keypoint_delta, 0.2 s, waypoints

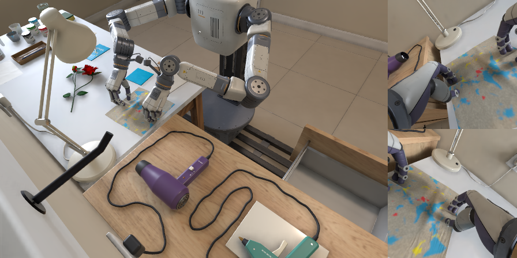R -355 679 725, 8 99 -10, -58 -4 -81, 21, tips 15 28 125, 24 64 125, 6 64 125, -10 40 66, -22 39 60. L -217 679 626, -12 99 5, 58 3 81, 19, tips 15 -29 125, 24 -62 125, 6 -64 125, -10 -40 66, -22 -39 60. Base. Camera 1445, -6 78 63, 100 8 0

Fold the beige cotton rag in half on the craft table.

R499503499495500493506501509t500505500i500495500m500495500r500500500l501500500 L499504499496499493506499508t500494500i500505500m500505500r500500500l501500500
